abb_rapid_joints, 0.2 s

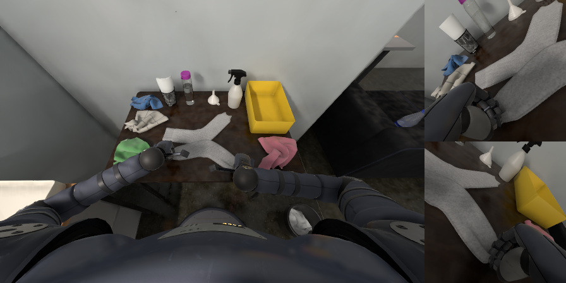R joints 31 36 -80 130 -1 -102 93, 359 -109 698, 1 0 -100, 97 -25 1, 0, tips 16 44 121, 21 58 124, 4 58 123, -12 57 122, -27 59 110. L joints 16 46 -51 126 6 -81 69, 422 192 698, 1 0 -100, -99 -14 -1, 0, tips 16 -44 121, 21 -56 124, 4 -58 124, -12 -56 122, -27 -58 109. Torso joints 603. Base. Head 0 57. Camera 119 0 1301, 54 0 -84, 0 -100 0
T_ROB_R: MoveAbsJ [31.5,36.4,-80.3,130.0,-0.5,-101.9,93.5], vmax, fine, tool0;
T_ROB_R: g_MoveTo 0.0;
T_ROB_R: Set_thumb [15.9,44.5,120.9];
T_ROB_R: Set_index [21.2,57.7,123.9];
T_ROB_R: Set_middle [3.9,57.6,123.1];
T_ROB_R: Set_ring [-12.2,56.7,121.7];
T_ROB_R: Set_little [-27.2,58.8,109.6];
T_ROB_L: MoveAbsJ [16.1,46.4,-51.0,126.3,6.3,-81.3,68.7], vmax, fine, tool0;
T_ROB_L: g_MoveTo 0.0;
T_ROB_L: Set_thumb [15.6,-44.3,120.8];
T_ROB_L: Set_index [21.3,-56.3,124.0];
T_ROB_L: Set_middle [3.9,-57.6,123.7];
T_ROB_L: Set_ring [-12.2,-55.7,121.6];
T_ROB_L: Set_little [-27.4,-58.0,109.4];
Set_torso [603.0];
Set_base [0.0,0.0,0.0];
Set_head [0.1,57.4];

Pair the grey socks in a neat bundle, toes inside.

T_ROB_R: MoveAbsJ [31.4,36.4,-80.3,129.5,-0.3,-101.4,93.4], vmax, fine, tool0;
T_ROB_R: Set_thumb [18.9,67.5,108.9];
T_ROB_R: Set_index [20.2,42.7,117.9];
T_ROB_R: Set_middle [4.9,51.6,121.1];
T_ROB_R: Set_ring [-12.2,56.6,121.7];
T_ROB_R: Set_little [-27.1,58.7,109.6];
T_ROB_L: MoveAbsJ [16.1,46.3,-51.1,125.9,6.5,-81.2,68.6], vmax, fine, tool0;
T_ROB_L: Set_thumb [18.6,-62.3,111.8];
T_ROB_L: Set_index [20.3,-44.3,119.0];
T_ROB_L: Set_middle [4.9,-52.6,121.7];
T_ROB_L: Set_ring [-12.2,-54.5,121.6];
T_ROB_L: Set_little [-27.9,-56.9,109.4];
